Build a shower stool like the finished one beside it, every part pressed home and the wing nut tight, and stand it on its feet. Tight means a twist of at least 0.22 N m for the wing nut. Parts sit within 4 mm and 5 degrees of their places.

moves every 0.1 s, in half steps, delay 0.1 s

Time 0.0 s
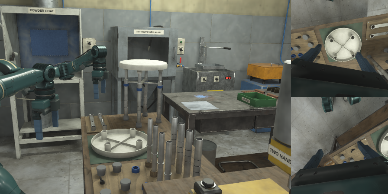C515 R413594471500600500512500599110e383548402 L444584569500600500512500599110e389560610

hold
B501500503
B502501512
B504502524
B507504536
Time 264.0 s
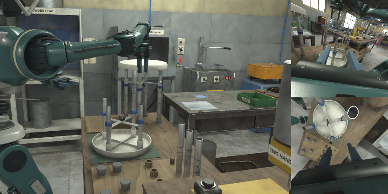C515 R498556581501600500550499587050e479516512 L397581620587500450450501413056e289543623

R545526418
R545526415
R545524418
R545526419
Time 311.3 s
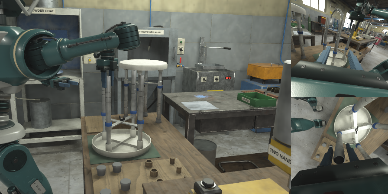C515 R456569555500600500550500587046e483509485 L397581620587500450450501413056e289543624

hold
hold
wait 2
R500498500
R498488501
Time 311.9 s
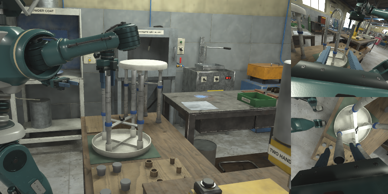C515 R456569555500600500550500587062e483509485 L397581620587500450450501413056e289543624

R498472501
R498456501
R498442501
R500426500
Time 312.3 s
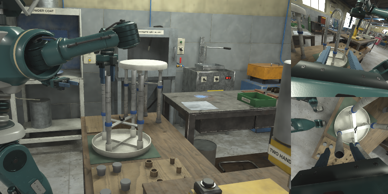C515 R456562555500600500550500587062e482507485 L397581620587500450450501413056e289543624

R504416498e491466496
R514428484
R524450465
R539476445
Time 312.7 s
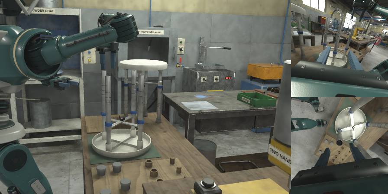C515 R457546553500600500550500587062e481501483 L397581620587500450450501413056e289542624

R549494434
R555502428
R554502426
R548506429
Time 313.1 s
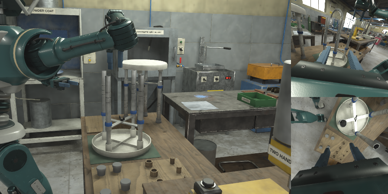C515 R468544539500600500550500587062e481506468 L397581620587500450450501413056e289543624

R548512432
R542522439
R536530445
R527540452
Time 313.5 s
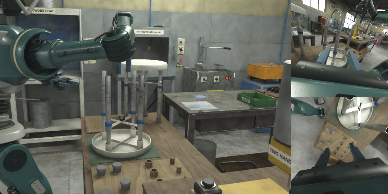C515 R478548525500600500550500587062e478515454 L397581620587500450450501413056e289543624

R519550458
R511560465
R506568472
R500578482
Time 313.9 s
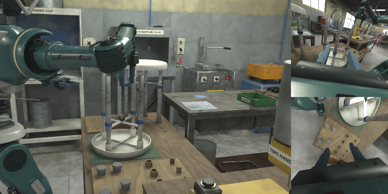C515 R481559516500600500550500587062e474522444 L397581620587500450450501413056e289543624

R492586489
R486588491
R482588491
R481588490
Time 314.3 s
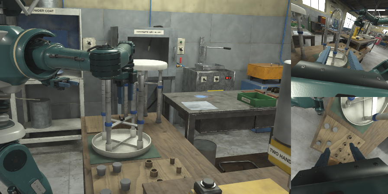C515 R479578513500600500550500587062e471526439 L397581620587500450450501413056e289543624

R481588490
R483588493
R484590495
R486588494
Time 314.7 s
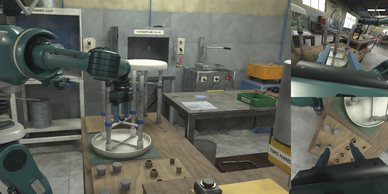C515 R476597512500600500550500587062e470527438 L397581620587500450450501413056e289543624

R485586492
R485588492
R486590494
R488590495
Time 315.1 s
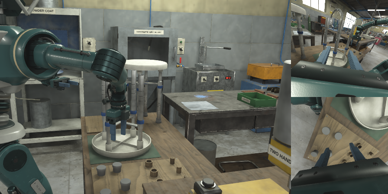C515 R472617510500600500550500587062e473528442 L397581620587500450450501413056e289542624

R489592497
R494594497
R497592499e518534547
R500580500
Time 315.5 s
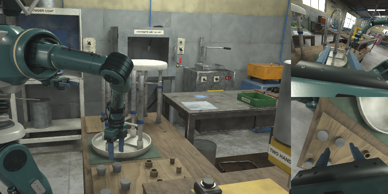C515 R470637509500600499550500587062e478532452 L397581620587500450450501413056e289542624

R499566498
R502550499
R502534499
R502516499
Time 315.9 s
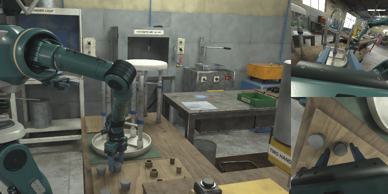C515 R471650509500600500550500587062e480539460 L397581620587500450450501413056e289542624

hold
hold
R501500502500500500460
R500500504500500500460
R500500504500500500460
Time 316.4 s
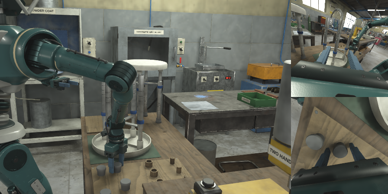C515 R471651509500600500550500587057e480540461 L397581620587500450450501413056e289542624

R498500501500500500460
R500500500500500500460
R500500500500500500490
R500500500500500500490
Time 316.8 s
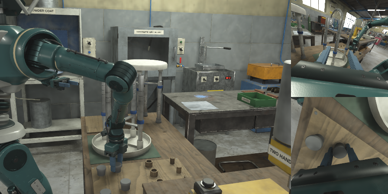C515 R471651510500600500550500587040e480540461 L397581620587500450450501413056e289542624

R500500500500500500490
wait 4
R500486500
R500472500
R501456502
R499442503
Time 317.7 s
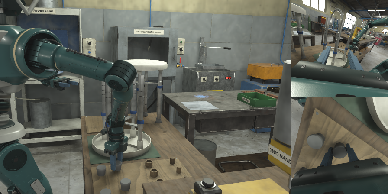C515 R471649510500600500550500587040e480539459 L397581620587500450450501413056e289542624

R500424500
R502410499
R504404503
R505404504
